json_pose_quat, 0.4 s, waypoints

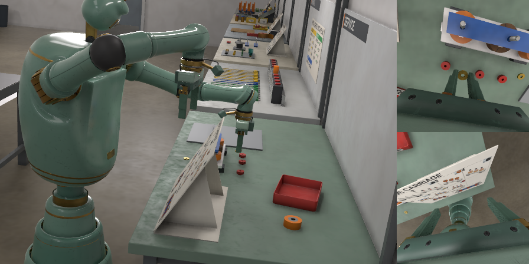R 452 -146 350, 0 0 -100, 0 -100 0, 110. L 537 357 90, -1 -1 -100, -16 99 -1, 23. Base. Camera 856 -1664 769, -22 93 -30, 96 26 9
{"right": {"position": [0.452, -0.146, 0.350], "rotation": [0.001, 1.000, 0.000, 0.000], "gripper": 0.110}, "left": {"position": [0.537, 0.357, 0.090], "rotation": [0.008, 0.083, -0.997, 0.003], "gripper": 0.023}, "base": [0.000, 0.000, 0.000]}

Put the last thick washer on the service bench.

{"right": {"position": [0.452, -0.147, 0.350], "rotation": [0.000, 1.000, 0.000, -0.001]}, "left": {"position": [0.556, 0.365, 0.021], "rotation": [0.001, 0.083, -0.997, 0.001], "gripper": 0.012}}
